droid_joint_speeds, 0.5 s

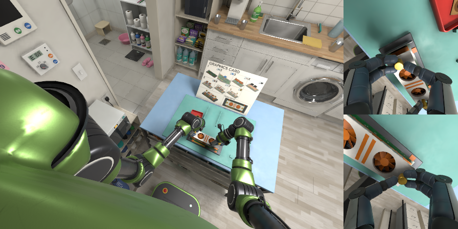R joints -9 17 71 35 -108 62, 515 -88 74, 1 1 -100, 68 -74 0, 10, tips 0 -14 129, 12 13 131, -12 13 131. L joints -16 2 90 14 -54 158, 522 76 74, -1 0 -100, 84 -55 -1, 10, tips 0 14 130, 12 -14 131, -12 -13 131. Torso joints 817. Base. Camera 96 31 948, 47 24 -85, 46 -89 0

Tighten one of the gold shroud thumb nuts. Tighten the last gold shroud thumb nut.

[0.01, -0.37, 0.49, 0.05, 1.15, 1.67, 1.00, 0.000, 0.012, -0.008, 0.000, -0.007, -0.005, 0.000, -0.010, -0.007, 0.20, 0.28, -0.35, 0.88, -1.09, -2.12, 1.00, 0.000, -0.013, -0.010, 0.000, 0.007, -0.005, 0.000, 0.006, -0.006, 0.000, 0.000, 0.000, 0.000]
